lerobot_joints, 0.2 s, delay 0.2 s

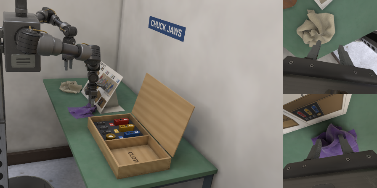R joints 79 -13 -123 64 -58 3 -10, 489 42 52, 0 1 -100, 2 -100 -1, 50. L joints 103 64 -122 121 -69 -6 -80, 400 420 204, 0 1 -100, -70 -71 -1, 50. Torso joints 923. Base. Camera -34 -1774 880, 42 84 -35, 91 -40 12
{"right_j1.pos": 78.5, "right_j2.pos": -13.2, "right_j3.pos": -123.0, "right_j4.pos": 64.3, "right_j5.pos": -57.5, "right_j6.pos": 2.6, "right_j7.pos": -9.7, "right_grip.pos": 45, "left_j1.pos": 102.7, "left_j2.pos": 63.6, "left_j3.pos": -122.1, "left_j4.pos": 120.9, "left_j5.pos": -69.4, "left_j6.pos": -6.0, "left_j7.pos": -79.6, "left_grip.pos": 45, "t1.pos": 922.8, "forward.pos": 0.0, "left.pos": 0.0, "turn_left.pos": 0.0}

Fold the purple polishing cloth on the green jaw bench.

{"right_j1.pos": 79.6, "right_j2.pos": -12.6, "right_j3.pos": -122.2, "right_j4.pos": 66.1, "right_j5.pos": -58.2, "right_j6.pos": 2.4, "right_j7.pos": -8.9, "right_grip.pos": 45, "left_j1.pos": 100.1, "left_j2.pos": 60.1, "left_j3.pos": -121.6, "left_j4.pos": 123.6, "left_j5.pos": -68.0, "left_j6.pos": -8.9, "left_j7.pos": -78.6, "left_grip.pos": 45, "t1.pos": 922.8, "forward.pos": 0.0, "left.pos": 0.0, "turn_left.pos": 0.0}
